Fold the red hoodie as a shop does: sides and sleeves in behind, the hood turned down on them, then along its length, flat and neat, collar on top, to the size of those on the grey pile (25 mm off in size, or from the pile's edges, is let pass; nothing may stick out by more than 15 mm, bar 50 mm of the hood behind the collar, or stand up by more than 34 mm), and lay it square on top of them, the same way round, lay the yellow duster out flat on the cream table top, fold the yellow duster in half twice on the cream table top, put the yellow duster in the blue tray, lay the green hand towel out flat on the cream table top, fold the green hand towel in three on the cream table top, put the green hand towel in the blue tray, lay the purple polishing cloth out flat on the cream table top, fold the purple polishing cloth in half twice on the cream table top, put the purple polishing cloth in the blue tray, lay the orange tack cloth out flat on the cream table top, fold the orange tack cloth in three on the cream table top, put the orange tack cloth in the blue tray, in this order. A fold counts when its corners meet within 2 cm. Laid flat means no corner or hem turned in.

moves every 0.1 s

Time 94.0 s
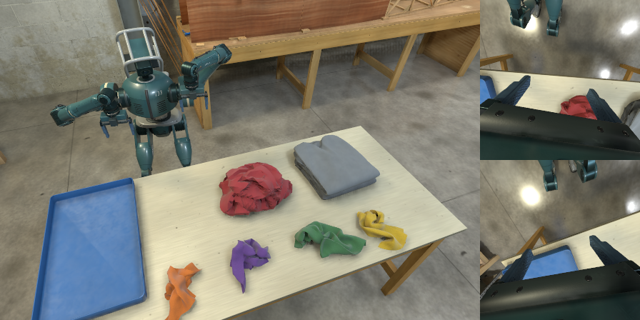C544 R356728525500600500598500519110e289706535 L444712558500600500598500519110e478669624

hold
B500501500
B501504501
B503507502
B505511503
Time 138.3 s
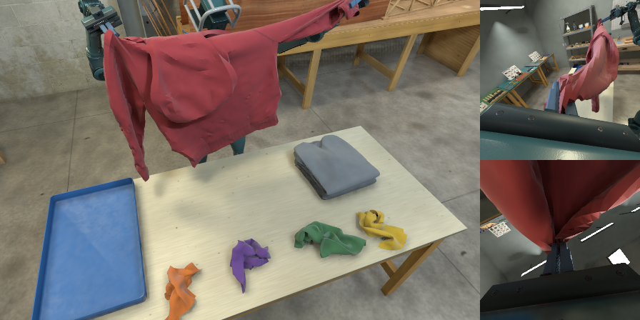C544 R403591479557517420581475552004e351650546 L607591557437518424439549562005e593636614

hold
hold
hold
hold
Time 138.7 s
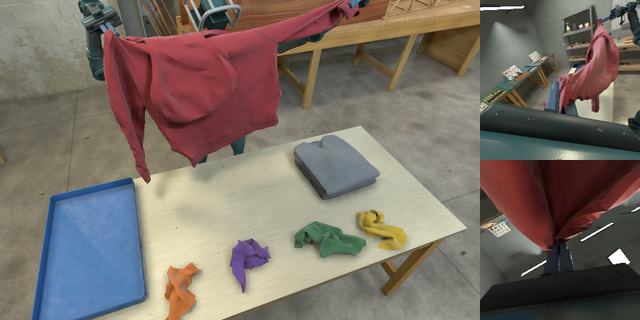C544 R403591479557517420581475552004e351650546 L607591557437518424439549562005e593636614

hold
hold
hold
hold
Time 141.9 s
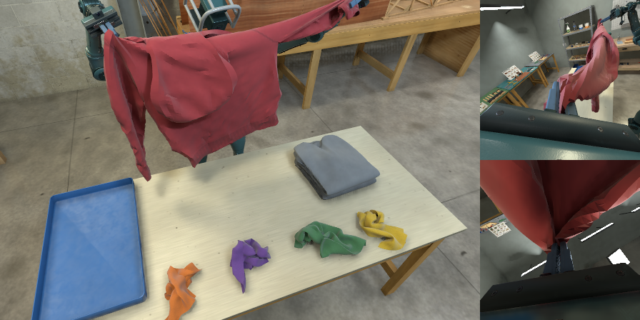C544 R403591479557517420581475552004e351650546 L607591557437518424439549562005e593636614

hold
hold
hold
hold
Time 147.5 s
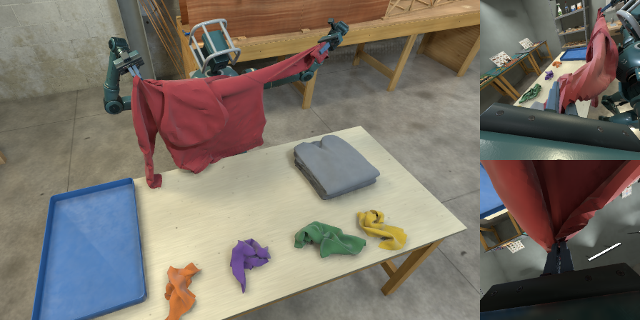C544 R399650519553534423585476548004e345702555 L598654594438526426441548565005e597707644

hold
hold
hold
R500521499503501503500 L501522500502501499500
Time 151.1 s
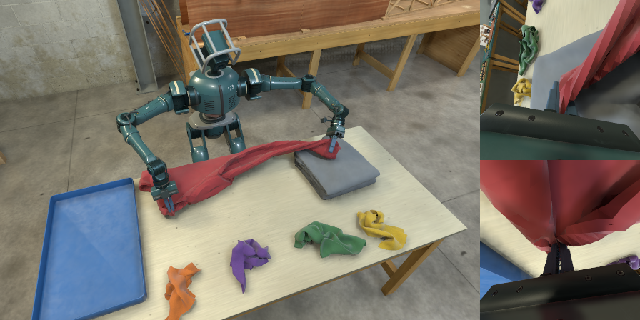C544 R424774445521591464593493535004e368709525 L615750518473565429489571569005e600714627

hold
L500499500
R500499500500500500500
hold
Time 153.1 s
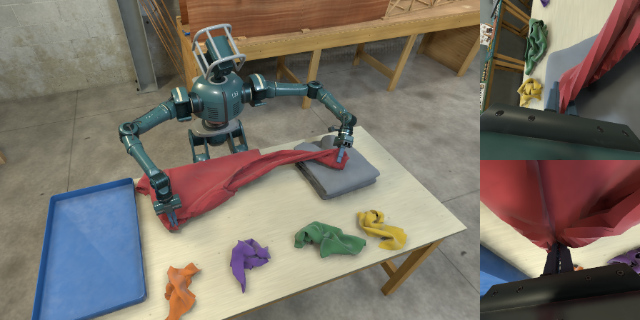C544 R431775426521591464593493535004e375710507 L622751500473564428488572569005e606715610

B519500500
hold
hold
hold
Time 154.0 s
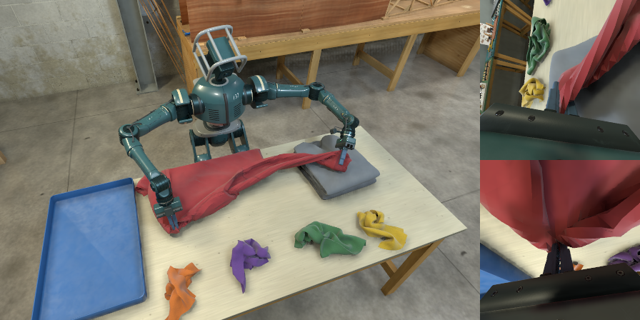C544 R432774424521591464593493535004e377710503 L623750497473564428488572568005e608715606

L500500499
R502501495499502499500 L499502487499500495500
R504502488498504498500 L498506470498501489500
R505502483497505497500 L498509461498502485500
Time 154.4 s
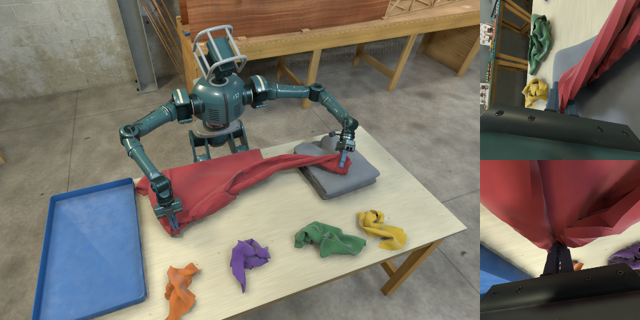C544 R432774423521590463594492533004e378710502 L622751493476565427492573568005e608715601

R506502482497505497500 L498510459498502484500
R506502482497505497500 L498509459497502484500
R506503482496505497500 L498508459497502485500
R506503482496505497500 L499508459497502484500
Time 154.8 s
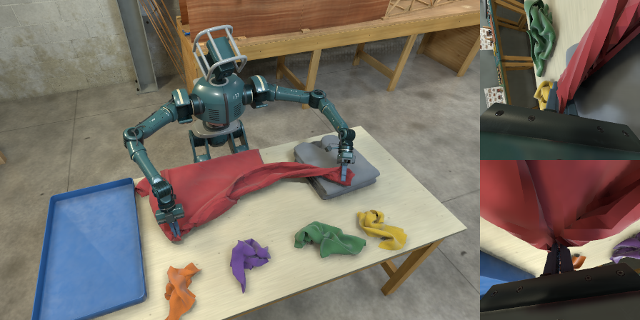C544 R435776414522588457596488526004e383712499 L621756473491566426515575565005e605715585

R506502482497505497500 L500509459498502484500
R506503482497506497500 L500510459498501485500e484500462
R506504482497506497500 L499509459497501485500
R504503487 L499505471498501488500
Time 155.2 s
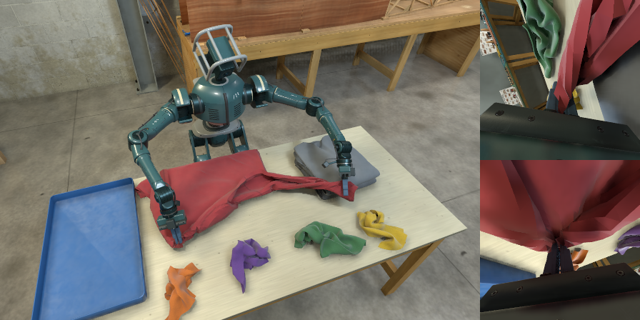C544 R438777407523585452597485519004e388713496 L621759454504565424533571562005e599716568

R501502494 L500502488
R500500499499501500500 L501499499
hold
R500500499499500500500
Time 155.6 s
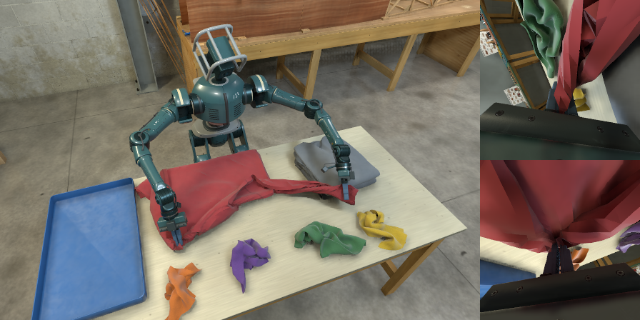C544 R438777406522584451597484518004e389714495 L621760452507564424537570562005e597717565

L500500500500501500500
L500500500
hold
hold
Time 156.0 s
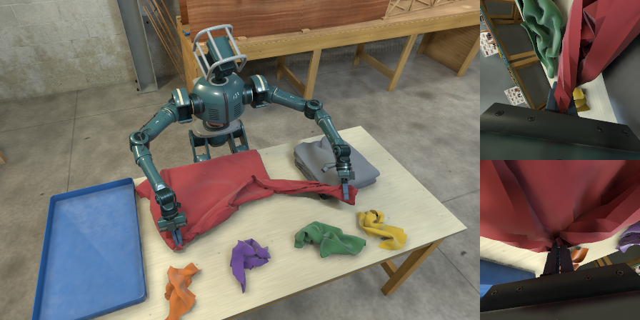C544 R438777405523584451597484518004e389714495 L621760452506564423537570561005e597717565

hold
hold
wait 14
L481503505502499501500
L461506512505497503500
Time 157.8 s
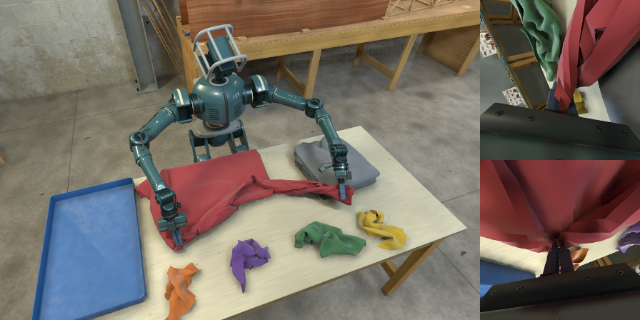C544 R439777405523584451597485518004e389714495 L615761453507566425535569563005e598715566

L454506515506496504500
L457505514506496505540
L472503510504498504540
L489499505501499501538
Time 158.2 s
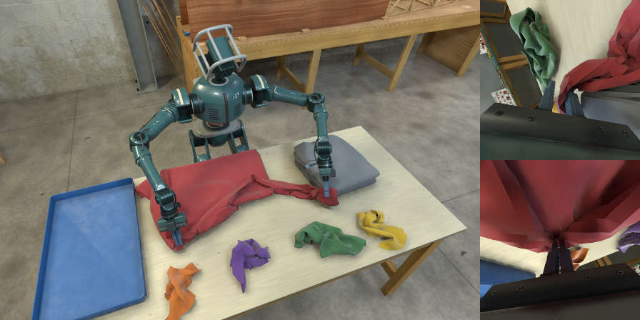C544 R438777405523584451597484518004e389714495 L600762458506570429529567569024e600710570

L497500504
L498502504501500501500
L499503504
L498504506502499501500
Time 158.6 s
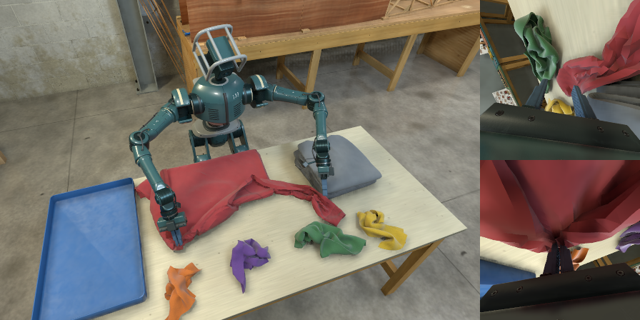C544 R438777405523584451597484518004e389714495 L599760458506570429528567569048e600709571

L486496512503495503500e501488504
L471486518505490505500
L464477518506488505500
L464476519506487506500
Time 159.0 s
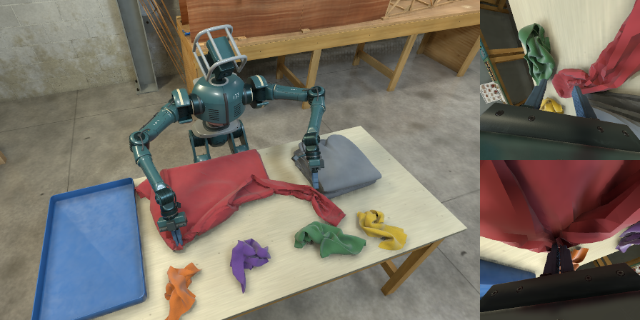C544 R438777405523584451597484518004e389714495 L586753466511576436514563577050e600702573

L465477520506487506500
L465477521506488506500
L465477520506488506500
L465478520507488506500
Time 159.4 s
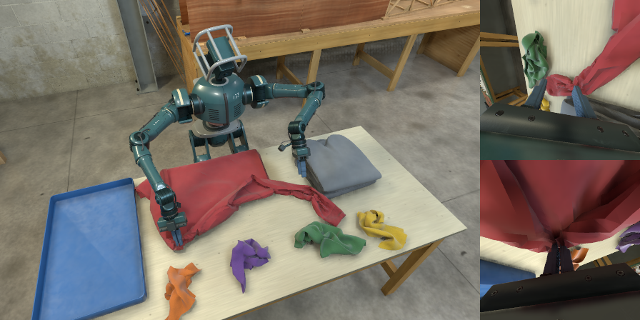C544 R438777405523584451597485518004e389714495 L571743475516582445493556582050e598695572

L463478520507488506500
L463480519506488505500e486479490
L462491520504490503500
L463505521502492501500
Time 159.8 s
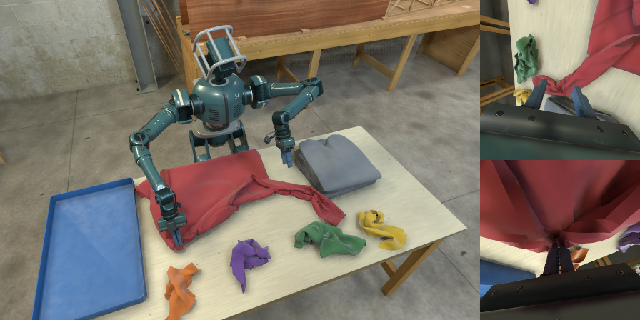C544 R438777405523584451597484518004e389714496 L554737484519586454476550583050e593687568

L463511521500492501500
L462512521500492500500
L462513520500493500500
L463513520500493500500
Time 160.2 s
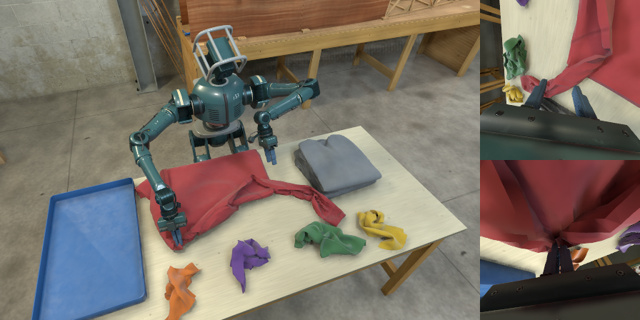C544 R438777405523584451597485518004e389714496 L539742492524586455468550580050e586684560

L463512520501492500500
L462512520501492501500e473492477
L461512521500493501500
L462512521500493500500
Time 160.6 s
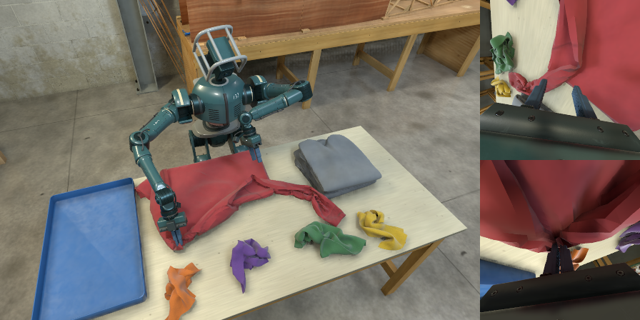C544 R438777405523584451597485518004e389714496 L520748502529586459458550575050e575681550

L462512521500492500500
L465511519500493500500
L478507512500496500500
L493502504
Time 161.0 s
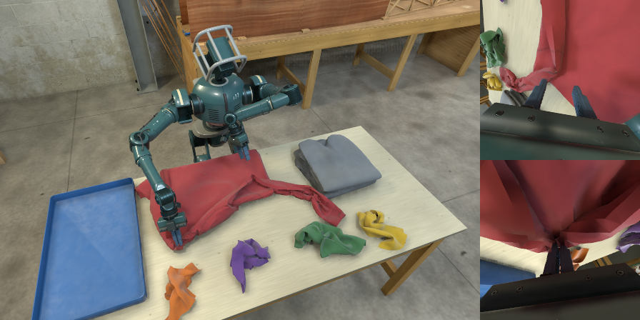C544 R438777405523584451597484518004e389714496 L508752508533586461452551571050e561681541

hold
L500500500
L499501498501499501510
L500503492504496504500
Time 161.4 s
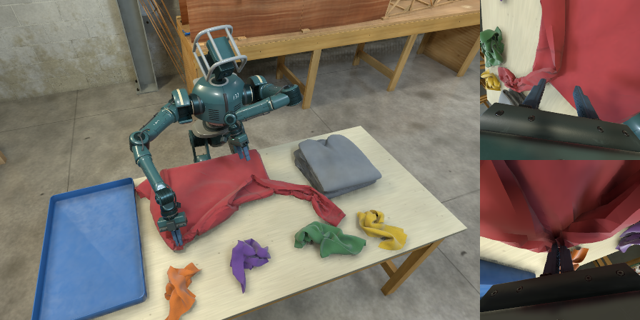C544 R438777405523584451597485518004e389714496 L508752508532587463450549571058e561681541

L500506486506492508500
L500507484507491509500
L500507484507491509500
L500507484507490509500
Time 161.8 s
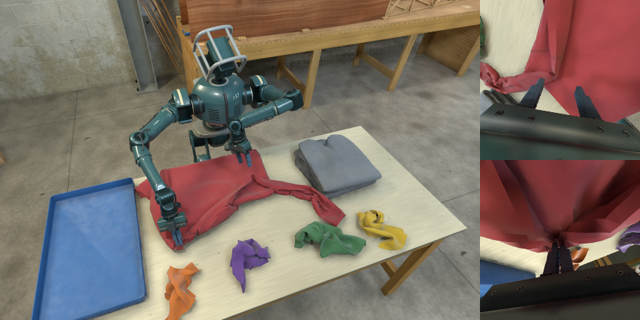C544 R438777405523584451597485518004e389714496 L508755500524594477434533568060e564687540

L499507484507490509500
L499507484507491509500
L499506484507491509500
L499506483507490509500
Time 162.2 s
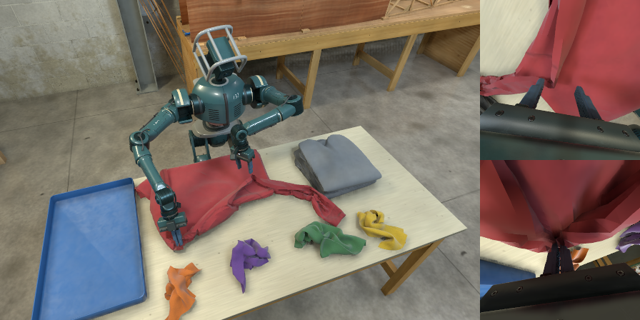C544 R438777405523584451597485518004e389714496 L508758493513599490421516559060e565693538

L499508484507491509500
L499514489505495506500
L500520493502498504500
L501523496501500503500
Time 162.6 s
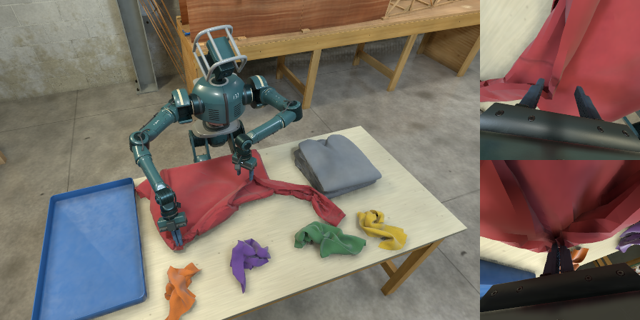C544 R438777405523584451597485518004e389714496 L508765489504600498416505554060e565700536

L501523496502500503500
L501522496502500503500
L501520496502500503500
L501512498
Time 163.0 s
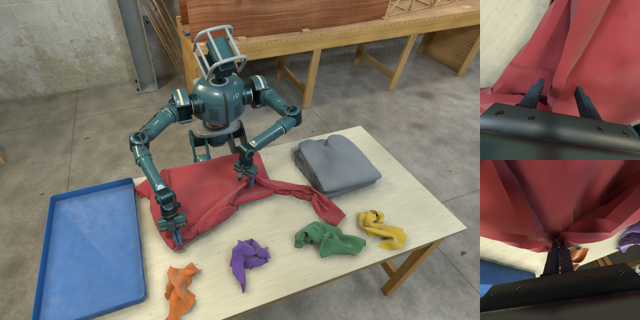C544 R438777405523584451597485518004e389714496 L509774487500600501416499554060e565706535

hold
L500500500
L500500500500500500460
L500500500500500500460
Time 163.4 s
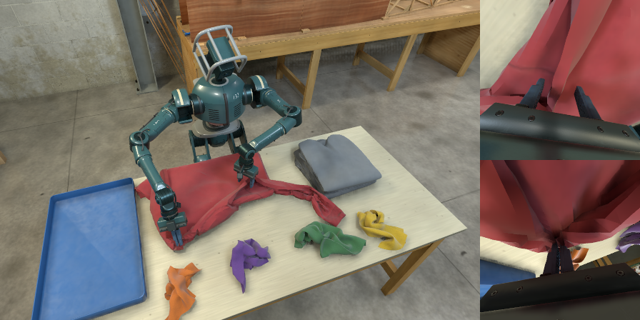C544 R438777405523584451597485518004e389714496 L509774487500600501416499554055e565707535

L500500500500500500460
L500500500500500500460
L500500500500500500460
hold
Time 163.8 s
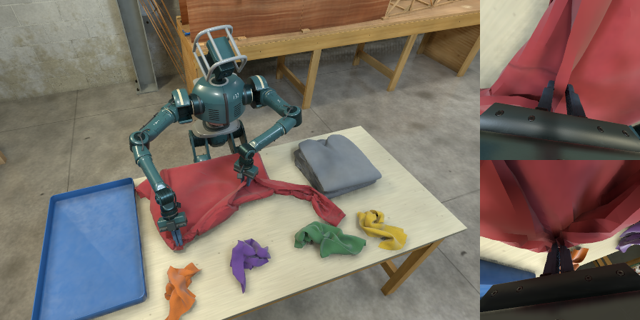C544 R438777405523584451597485518004e389714496 L509774487500600501416499554019e565707535

hold
hold
hold
hold
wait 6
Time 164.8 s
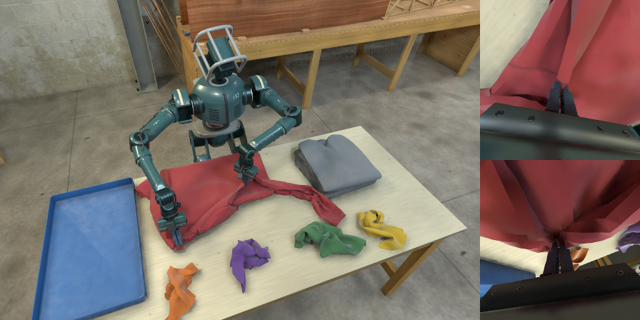C544 R438777405523584451597485518004e389714496 L509774487500600501416499554004e565707535

R500497499e501495500 L500497500e499493500
R500491499e501490500 L500491500e499488500
R500485499e500485500 L500485500e500485500
R500481500e500481500 L500481500e500481500
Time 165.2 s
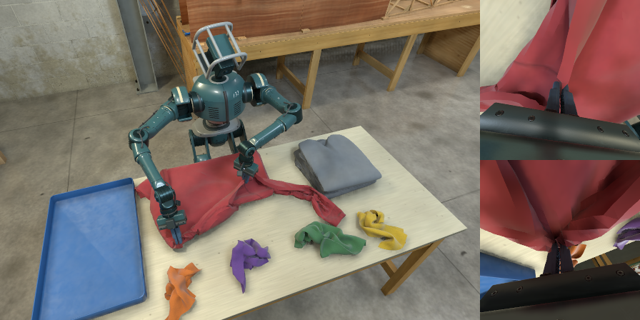C544 R438772405523584451597485518004e389710495 L509769487500600501416499554004e565702535

R500476499e499479500 L500476500e500478500
R500474499e499478500 L500475500e501477501
R500478499e500478500 L500479500e500478500
R500479500e500478500 L500479500e500479500
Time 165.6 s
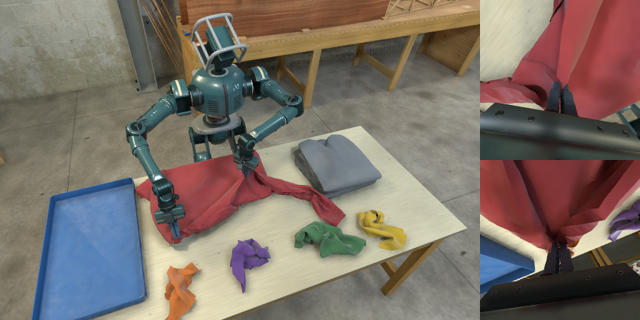C544 R439762405523584451597485518004e389700496 L509759487500600501416499554004e565692536

R500478499e500479500 L500479500e500479500
R500480499e500480500 L500481500e500480500
R500479499e500479500 L500479500e500479500
R500478499e500479500 L500478500e500479500
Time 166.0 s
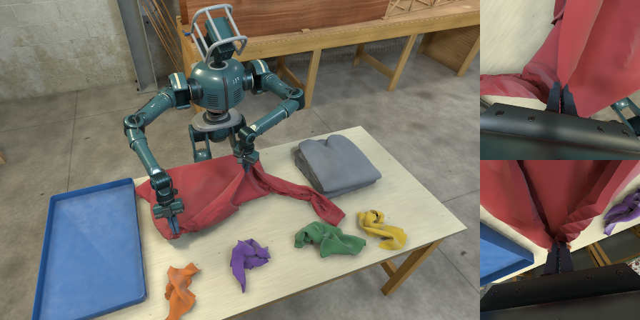C544 R439752405523584451597485518004e389691496 L509749487500600501416499554004e565683536

R500478500e500479500 L500479500e500479500
R500479500e500479500 L500480500e500480500
R499480499e500480500 L500481500e500481500
R500480499e500481500 L500481500e500481500
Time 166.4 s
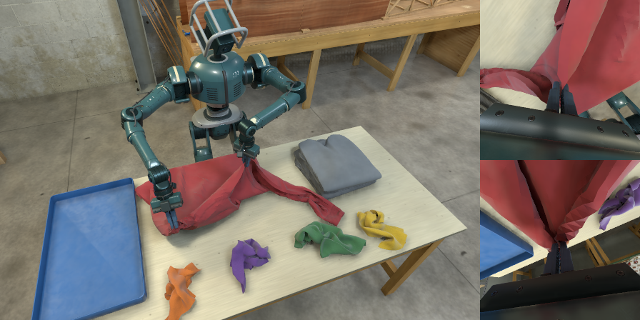C544 R438744405523584451597485518004e389682496 L509741487500600501416499554004e565674536

R500482499e500482500 L500482500e500482500
R500481499e500482500 L500482500e500481500
R500480499e500481500 L500481500e500481500
R499481499e500481500 L500482500e500482500
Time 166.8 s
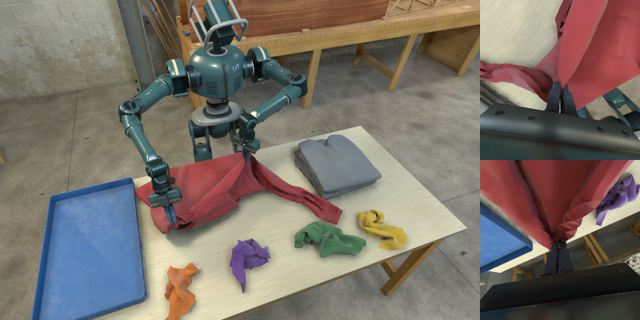C544 R439735405523584451597485518004e389674495 L509732487500600501416499554004e565666536

R500486500e500483500 L500486500e500484500
R500492500e500489500 L500493500e500489500
hold
L500499500
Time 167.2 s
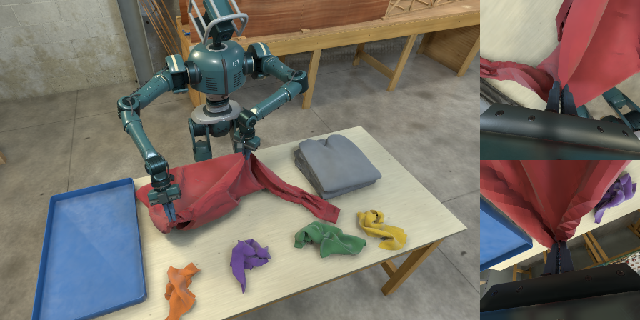C544 R439732405523584451597485518004e389669495 L509730487500600501416499554004e565661535

hold
hold
hold
hold
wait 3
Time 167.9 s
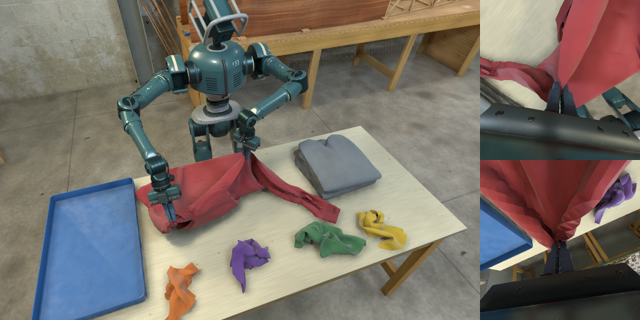C544 R439732405523584451597485518004e389669495 L509730487500600501416499554004e565661535

hold
hold
hold
hold
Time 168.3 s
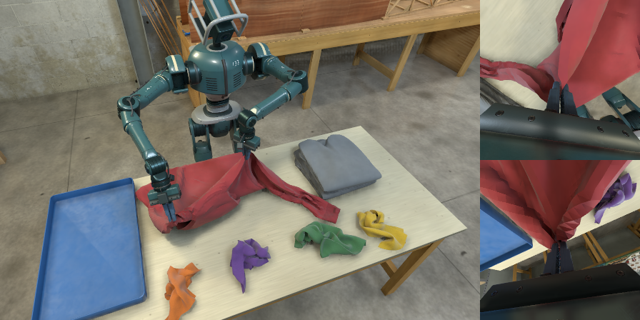C544 R439732405523584451597485518004e389669495 L509730487500600501416499554004e565661535

hold
hold
hold
hold
R500483509499501499500 L506484501497504498500
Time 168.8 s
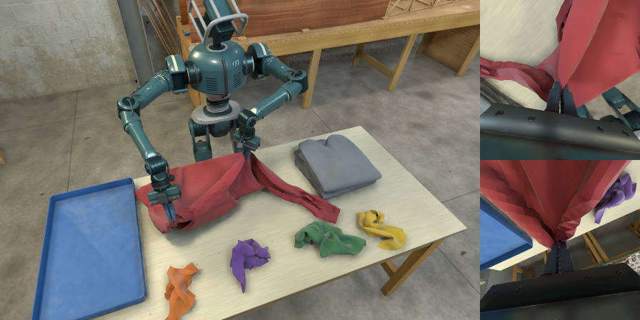C544 R438732405523584451597485518004e389669495 L509730487500600501416499554004e565661535

R500467518498502499500 L512469501494507496500
R499459521498503499500 L515462502492508496500
R500459520498503498500 L515462501493509495500
R500459518498503498500 L515462500494509495500
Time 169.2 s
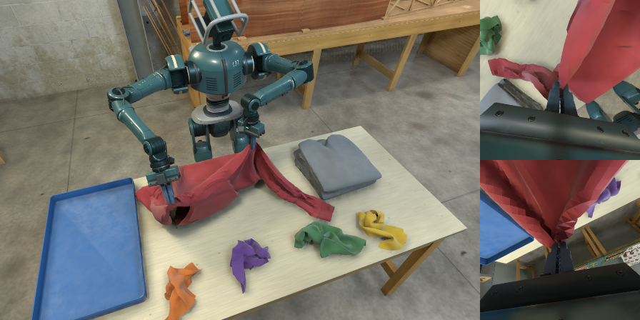C544 R438715415523582447597483515004e380662501 L515713488506599489425512565004e570652540

R499459519498503499500 L514462499493509495500
R499458520498503499500 L515461500493508495500
R499459520498502498500e487487513 L515462500493508495500
R499459520498502498500 L514463500493509495500
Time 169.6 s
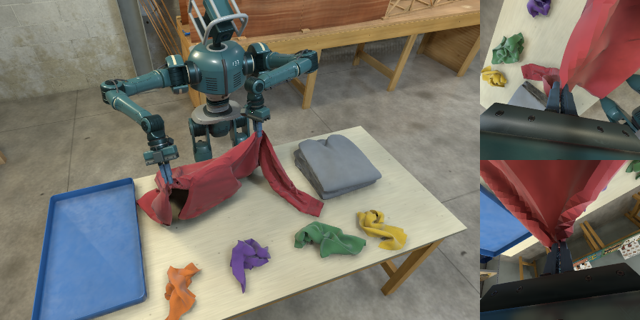C544 R438697423523580444597481512004e373657507 L522696488511597477435525572004e574643546

R499459521498503499500 L513463499493509495500
R500458521498503499500 L514463499493508495500
R501459520498503499500 L514462499493508496500
R500459520498503499500 L514462500493509496500
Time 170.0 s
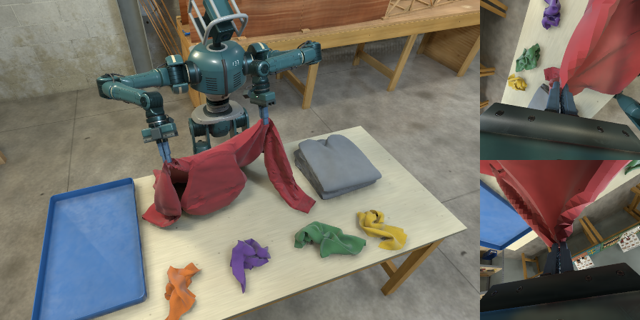C544 R438681431522578442597479509004e370653511 L527681487514593467446535576004e578637553

R500459520497502498500 L512462501493508495500
R497456520496502497500 L508458504492505494500e503481516
R494453519495503496500 L505454508492503494500
R494451518495503496500 L504453511492503495500
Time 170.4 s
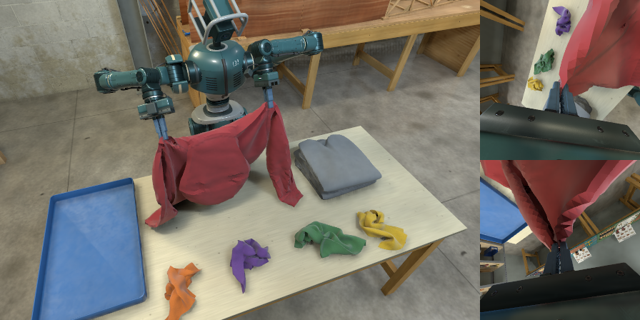C544 R436660441523573436596475506004e367649515 L531660490518587454457549576004e579629560

R495452516495502496500e497489509 L504454511491503495500
R496453516495502496500 L504454509491502494500
R496454518494502496500 L503453509491502494500
R496454518494502495500 L503453509491502495500e496482516
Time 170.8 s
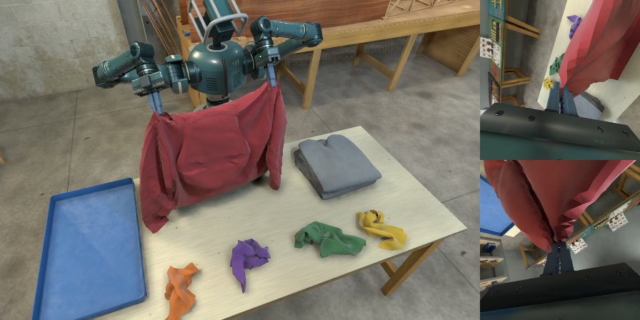C544 R434639448526566430595469506004e366645518 L532640494523578442464562570004e579622566

R495453518494503495500 L505451509491502495500
R495454518495503496500 L505452510492503495500
R495454517495502496500 L504453510492503494500
R496453517494502495500 L504454509491502494500
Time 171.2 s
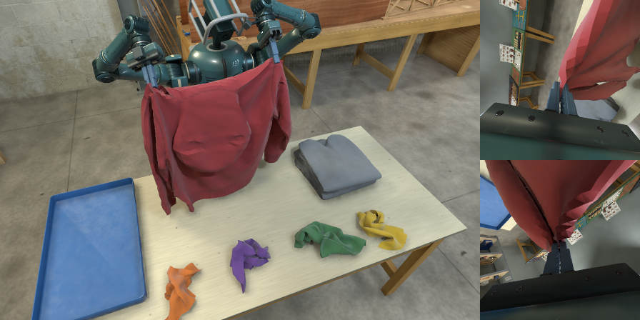C544 R432621455528560425593463505004e367639520 L534621498525570433471571564004e576615573

R496454518494503495500e504483507 L503455509491502495500
R496453518494503496500 L503453510491502495500
R496456517494502496500 L504456511491502495500
R497473511 L502472507494501496500
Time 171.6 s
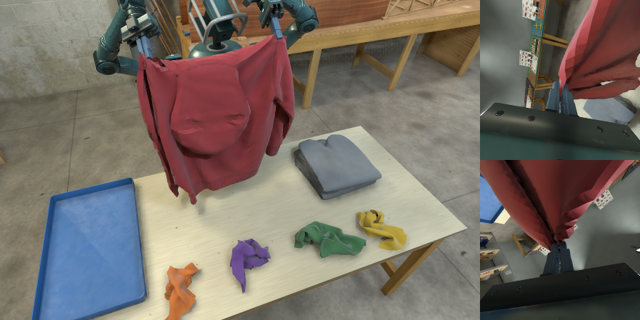C544 R430600464529551419590457506004e370631523 L535600503528558423480582554004e573610578

L501491502
hold
L501501499500500500500
hold
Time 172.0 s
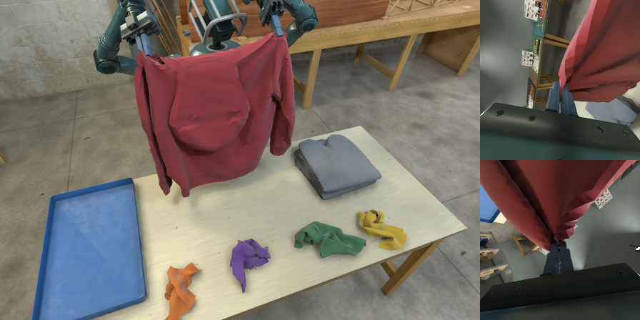C544 R430599463529551419590457506004e370631523 L536599502528557423480582554004e573610578

hold
L500499501
hold
hold
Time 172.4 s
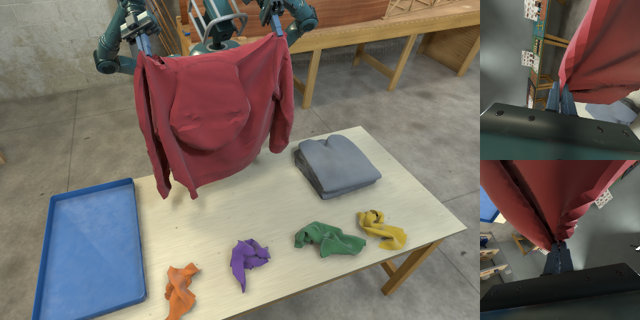C544 R430599464529551419590457506004e370631523 L536599502528557423480582554004e573610578

hold
hold
hold
hold
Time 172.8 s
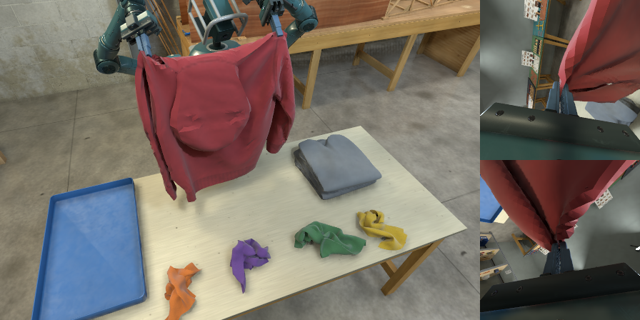C544 R430599464529551419590457506004e370631523 L536599502528557423480582554004e573610578

hold
hold
hold
hold
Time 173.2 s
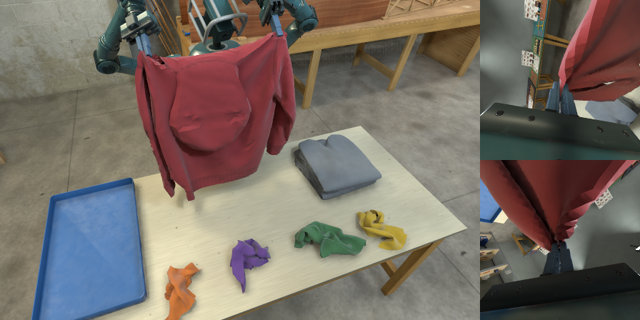C544 R430599464529551419590457506004e370631523 L536599502528557423480582554004e573610578

hold
hold
hold
hold
